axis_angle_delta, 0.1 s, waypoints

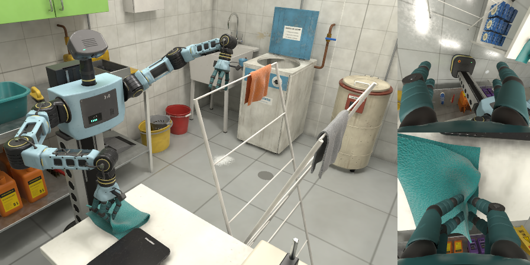R 534 -303 897, 0 -12 -99, 3 -99 12, 0, tips 19 -6 131, 19 10 132, -19 12 130, -19 -2 130. L 468 449 1155, 3 -33 -94, 22 -92 33, 112, tips 19 66 131, 19 -66 131, -19 -66 131, -19 66 131. Camera 1311 -775 1701, -54 69 -48, 78 63 2

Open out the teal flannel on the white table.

right position: -0.1 1.9 2.1; rotation: -0.94 -0.03 0.33 11.7; thumb: 0.0 1.4 -0.8; index: 0.0 -2.2 -1.1; middle: 0.0 -1.6 -0.8; ring: 0.0 1.6 -1.0
left position: 0.0 0.0 0.0; rotation: 0.90 0.00 -0.43 0.7
